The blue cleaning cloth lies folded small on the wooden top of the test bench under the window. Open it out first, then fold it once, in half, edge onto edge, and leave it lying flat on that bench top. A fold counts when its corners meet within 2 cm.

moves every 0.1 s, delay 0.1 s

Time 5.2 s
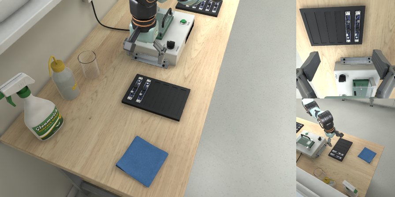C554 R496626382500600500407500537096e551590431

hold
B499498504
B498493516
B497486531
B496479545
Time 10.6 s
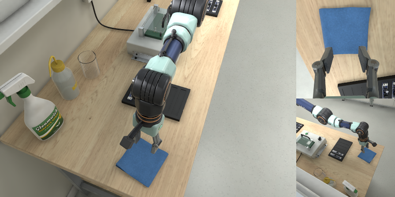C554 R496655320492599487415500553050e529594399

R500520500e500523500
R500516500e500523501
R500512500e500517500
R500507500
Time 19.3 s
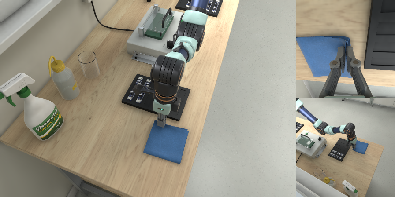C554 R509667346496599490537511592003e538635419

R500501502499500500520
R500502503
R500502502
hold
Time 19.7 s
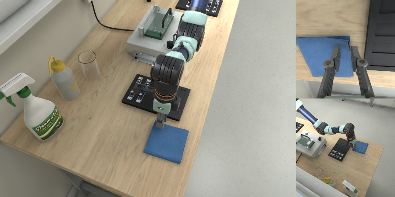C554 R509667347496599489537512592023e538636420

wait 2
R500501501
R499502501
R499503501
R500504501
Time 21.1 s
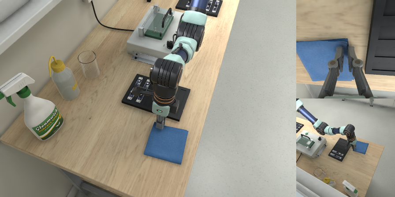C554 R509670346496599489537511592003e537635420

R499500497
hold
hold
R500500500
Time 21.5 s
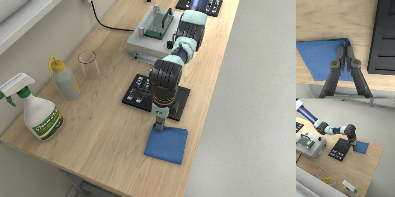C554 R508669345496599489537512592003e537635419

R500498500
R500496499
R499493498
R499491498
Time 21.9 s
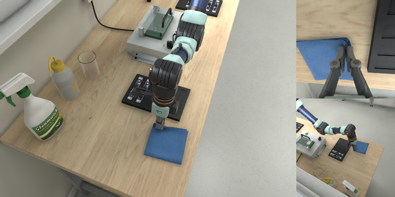C554 R508668345496599489537512592003e537634419

R499494499
R500498500
hold
hold
R501501503
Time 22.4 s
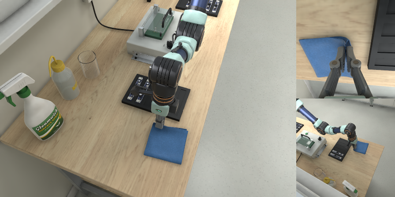C554 R508666344496599489537512592003e537633418

R502503506
R503504507
R503504507
R503504507
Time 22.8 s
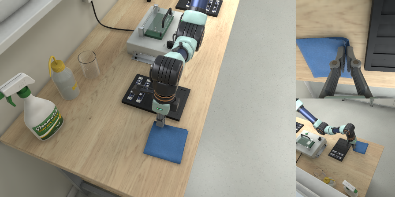C554 R509667347496599489537512592003e538636420

R503504506
R502502504
R500500501500500500511
R499499500
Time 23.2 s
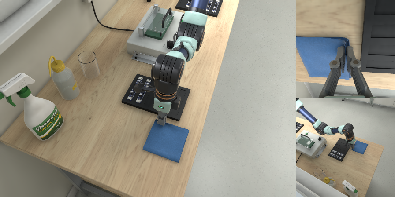C554 R510668349496599489537512592003e538637422

R500498500500500500519
R501497500
R500497501
R497496503
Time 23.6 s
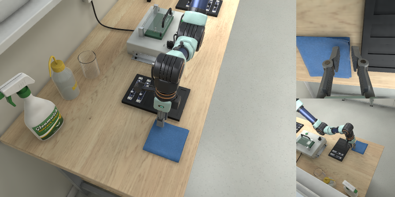C554 R510667349496599489537512592023e538637422

R494496504
hold
hold
R500500500
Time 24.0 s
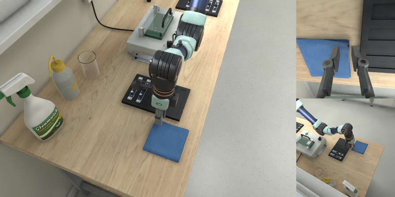C554 R508666350496599489537512592023e537637422

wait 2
R499501500
R497502501501500499500
R497503501
R499504500
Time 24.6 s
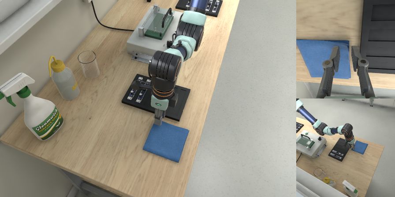C554 R507667350497599490537511592023e537637422

R500505500
R500505500500500500493
R499503499
R499501497500500500487
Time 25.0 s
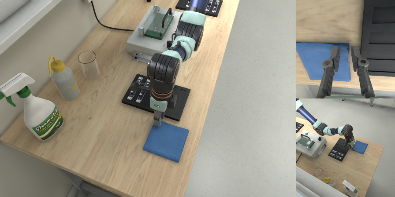C554 R507669350497599490537510592020e537637422

R499499496
R499499496500500501495
R499500497500500501497
R499500497
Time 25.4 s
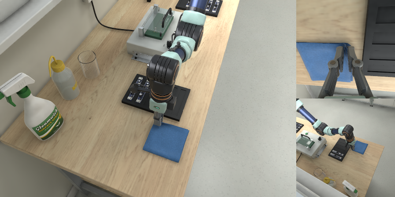C554 R507669349496599490537511592003e537636421

R499499497500500500495
R499499498
hold
hold
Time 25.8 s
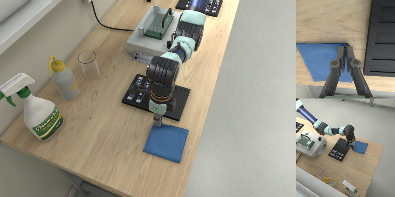C554 R506668348496599490537511592002e536635420

R500498500
R500496499
R499493498
R499491498
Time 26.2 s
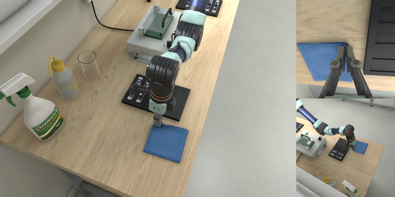C554 R506668348496599490537511592002e536635420

R499494499
R500498500
hold
hold
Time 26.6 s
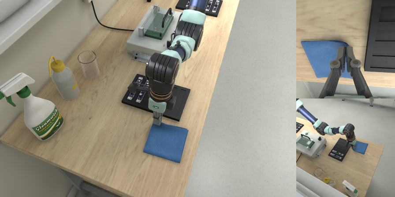C554 R506665347496599490537511592002e536634419

R499492497
R498484494
R497481492
R497484493
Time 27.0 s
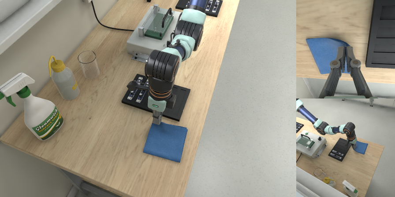C554 R505660345496599490537511592002e535632417

R498490496
hold
hold
hold
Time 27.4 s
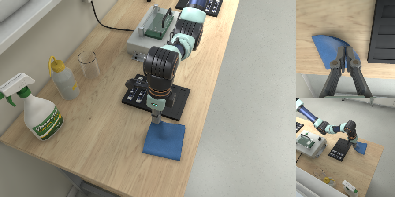C554 R505657344496599490537511592002e534629415

hold
R502509505
R504518510
R505521512
R504518510
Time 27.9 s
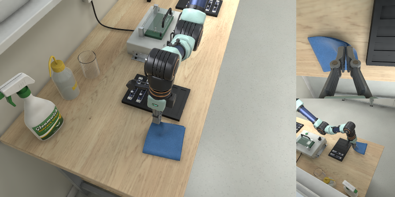C554 R506662347496599490537511592002e536634419

R503515508
R503512507
hold
R501502501500500500514
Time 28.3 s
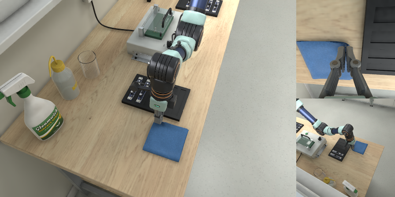C554 R507668350496599490537511592002e537636422

R500499499500500500512
R500498500500500499518
R498494501
R497491502
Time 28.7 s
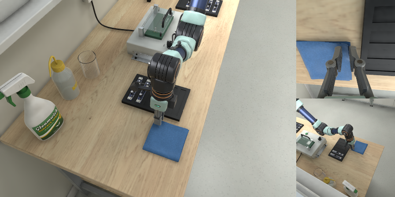C554 R507667350497599490537511592019e537636422

R494493503
R492497504500496501500
R494499503501478503500
R498500501502459504500
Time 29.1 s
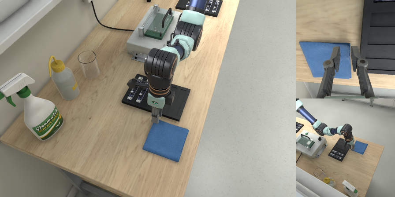C554 R504665351496599490530511595021e535636422

R500500500502450505500
R500500500502450505500
R500501500502449505500
R500500500502449505500
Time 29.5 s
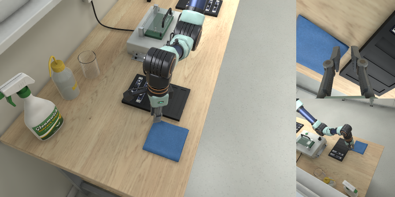C554 R504665352496599490457508590021e535636422

R500500500502450505500
R500500500502453505500
R500500500501471503500
R500500500500490501500
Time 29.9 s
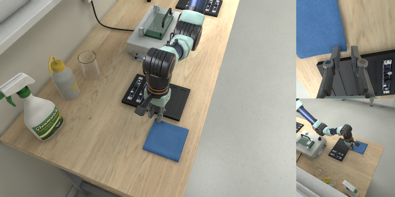C554 R504665351496599490408501540021e535636422

R500500500
hold
hold
R499501498501501501500
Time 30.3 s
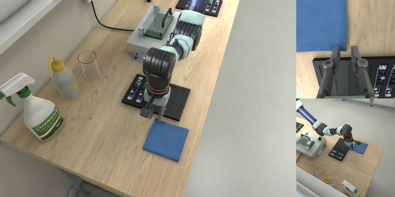C554 R504665351497599490407501537021e535636422

R499502497
R499504497
R499507499
R500507500
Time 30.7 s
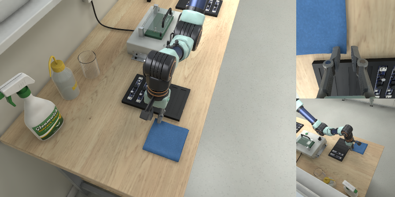C554 R504667350496599491407499537021e535636421

R501507500500501500494
R502505500
R502502499500500500488
R503500498
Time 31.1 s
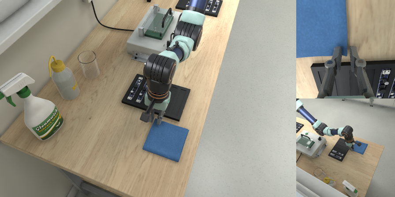C554 R504669350496599491407499538009e536636422

R503499498500500500497
R504500499
R503500499500500500495
R503500499
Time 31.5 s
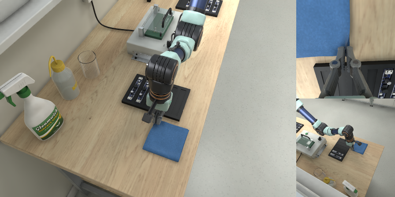C554 R506669350496599491407499538002e536636422

hold
hold
hold
R501498500
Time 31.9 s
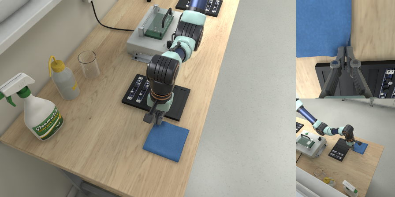C554 R506669350496599491407499538002e537636421

R501496500
R501492499
R502490499
hold
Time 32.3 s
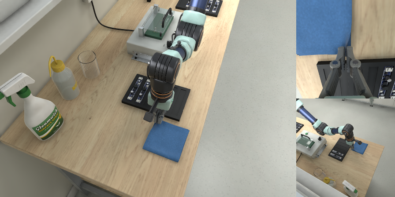C554 R507666349495599491407499538002e537636421

hold
hold
hold
R500499500
hold
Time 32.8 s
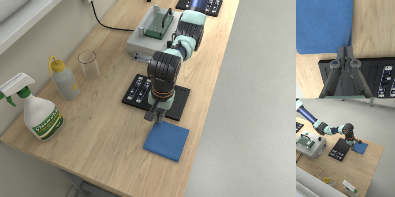C554 R507665349496599491407499538002e537635420

R499494499498503500500
R498484497494508501500
R497479495493513502500
R496483494495516500500
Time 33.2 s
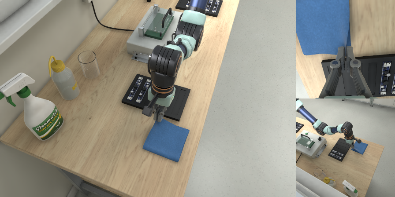C554 R506659348492599485412501548002e537636421

R496488493497516499500
R495489493498517498500
R496491493498517498500
R495493493498517498500
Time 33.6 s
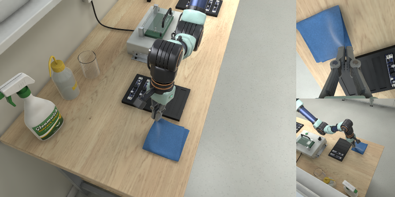C554 R504654345491598483428505569002e535633418

R496494493499517497500
R496494493500517497500
R495494493500517497500
R496495493500517497500
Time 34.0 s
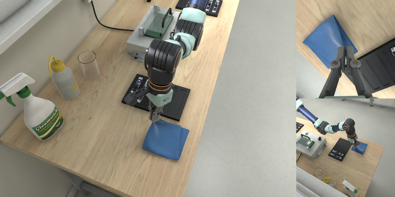C554 R503652342491598485446508584001e534630415

R496496493501517497500
R496496493501517496500
R496496493502517496500
R496496493503516497500
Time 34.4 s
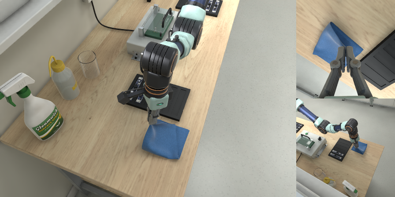C554 R501650339493599490473508596001e532623410

R496497493503516497500
R496497493503517497500
R496497493503517497500
R497497493503517497500
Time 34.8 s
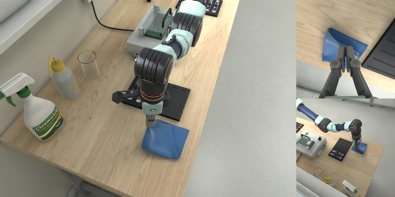C554 R499649336496600496499504600001e529615405

R497498494502517498500
R496498493501517498500
R496498493500517499500
R496498493499517499500
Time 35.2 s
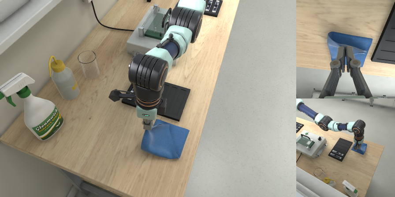C554 R497648333499600500525501597001e527608401

R496498491497516500500
R494498487494514501500
R491499479490510503500
R487501470486505505500
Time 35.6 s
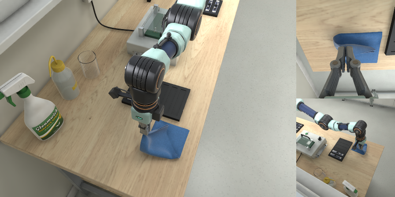C554 R495648326497600492545509589001e526605400

R487503469486505505500
R489504476488510503500
R491505481488514501500
R492507482488514500500
